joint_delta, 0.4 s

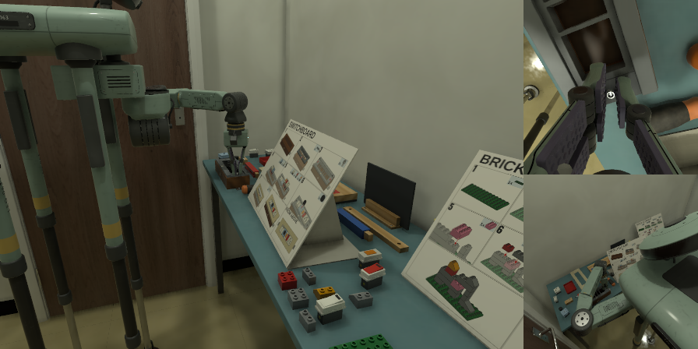R joints -91 98 82 140 79 89 61, 513 105 827, 0 0 -100, 94 -35 0, 8. Torso joints 601. Base. Camera 255 -994 1184, 29 90 -32, 95 -31 -1

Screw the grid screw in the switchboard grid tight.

R514464488496514535965492 B500500500
